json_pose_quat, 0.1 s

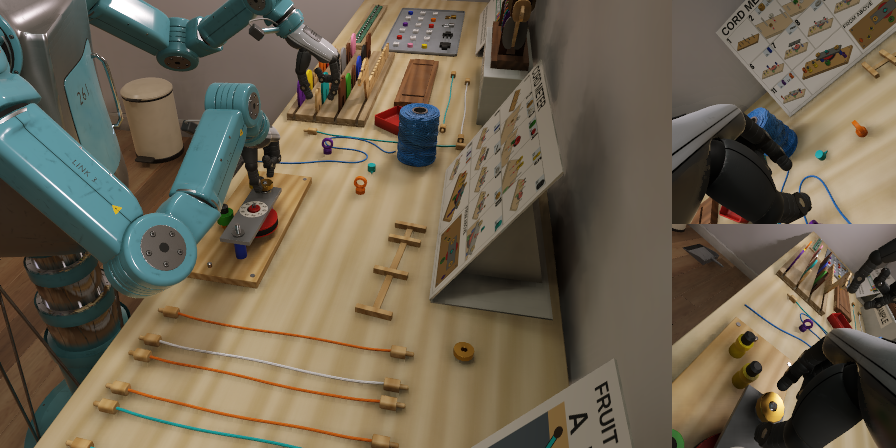R 399 2 92, 0 1 -100, 49 87 0, 24, tips 15 19 124, 16 74 126, 6 44 74. L 536 180 175, 0 0 -100, -95 30 0, 17, tips 15 -25 124, 15 -69 126, 7 -44 74. Base. Camera 376 -909 643, 14 79 -59, 98 -18 -1
{"right": {"position": [0.399, 0.002, 0.092], "rotation": [0.001, -0.255, -0.967, -0.002], "gripper": 0.024, "thumb": [0.015, 0.019, 0.124], "index": [0.016, 0.074, 0.126], "middle": [0.006, 0.044, 0.074]}, "left": {"position": [0.536, 0.180, 0.175], "rotation": [0.001, 0.592, -0.806, 0.002], "gripper": 0.017, "thumb": [0.015, -0.025, 0.124], "index": [0.015, -0.069, 0.126], "middle": [0.007, -0.044, 0.074]}, "base": [0.000, 0.000, 0.000]}

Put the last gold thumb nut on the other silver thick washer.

{"right": {"position": [0.405, -0.009, 0.109], "rotation": [0.002, -0.277, -0.961, -0.002], "index": [0.016, 0.073, 0.126]}, "left": {"gripper": 0.016, "thumb": [0.016, -0.025, 0.124]}}
